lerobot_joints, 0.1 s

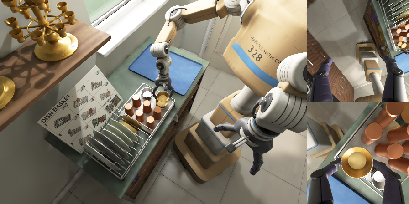R joints 46 49 -70 91 -62 -19 144, 365 -298 956, 11 21 -97, 90 -44 0, 71, tips 0 -47 146, 0 41 147. L joints 130 6 -120 71 -82 45 -123, 440 172 1339, 0 0 -100, 0 -100 0, 126, tips 0 75 146, 0 -74 147. Torso joints 733. Base. Camera 728 179 1848, -28 -45 -85, -86 52 1
{"right_j1.pos": 46.2, "right_j2.pos": 49.3, "right_j3.pos": -69.9, "right_j4.pos": 90.8, "right_j5.pos": -61.8, "right_j6.pos": -19.5, "right_j7.pos": 143.9, "right_grip.pos": 57, "right_thumb_x.pos": 0.0, "right_thumb_y.pos": -47.1, "right_thumb_z.pos": 146.3, "right_index_x.pos": 0.0, "right_index_y.pos": 40.8, "right_index_z.pos": 146.5, "left_j1.pos": 130.2, "left_j2.pos": 6.4, "left_j3.pos": -120.2, "left_j4.pos": 70.9, "left_j5.pos": -82.2, "left_j6.pos": 45.2, "left_j7.pos": -123.3, "left_grip.pos": 100, "left_thumb_x.pos": 0.0, "left_thumb_y.pos": 74.6, "left_thumb_z.pos": 146.0, "left_index_x.pos": 0.0, "left_index_y.pos": -74.1, "left_index_z.pos": 146.5, "t1.pos": 733.0, "forward.pos": 0.0, "left.pos": 0.0, "turn_left.pos": 0.0}

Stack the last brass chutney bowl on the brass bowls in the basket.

{"right_j1.pos": 45.9, "right_j2.pos": 49.0, "right_j3.pos": -70.1, "right_j4.pos": 89.6, "right_j5.pos": -61.0, "right_j6.pos": -19.4, "right_j7.pos": 142.9, "right_grip.pos": 45, "right_thumb_x.pos": 0.0, "right_thumb_y.pos": -42.1, "right_thumb_z.pos": 146.3, "right_index_x.pos": 0.0, "right_index_y.pos": 33.9, "right_index_z.pos": 145.8, "left_j1.pos": 130.1, "left_j2.pos": 6.3, "left_j3.pos": -120.3, "left_j4.pos": 70.8, "left_j5.pos": -82.2, "left_j6.pos": 45.2, "left_j7.pos": -123.4, "left_grip.pos": 100, "left_thumb_x.pos": 0.0, "left_thumb_y.pos": 74.6, "left_thumb_z.pos": 146.0, "left_index_x.pos": 0.0, "left_index_y.pos": -74.1, "left_index_z.pos": 146.5, "t1.pos": 733.0, "forward.pos": -0.1, "left.pos": -0.1, "turn_left.pos": 0.0}
